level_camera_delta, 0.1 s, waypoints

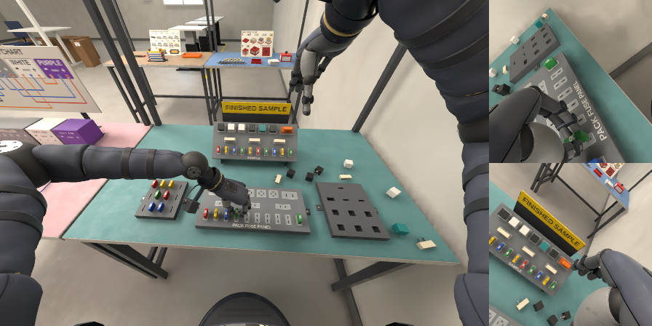R 124 153 362, 0 100 0, 0 0 100, 96, tips 15 -12 123, 21 106 124, 4 106 125, -13 107 122, -28 104 102. L -26 493 264, 0 100 -1, -100 0 8, 5, tips 15 -38 124, 23 -58 125, 6 -57 125, -10 -43 56, -22 -42 51. Base. Head 0 45. Camera 553, 0 71 71, 100 0 0

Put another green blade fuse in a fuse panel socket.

R500500500t500500500 L500503500500500500495t500490497i500504499m499505498r500500500l500500500 B500500500 E499500
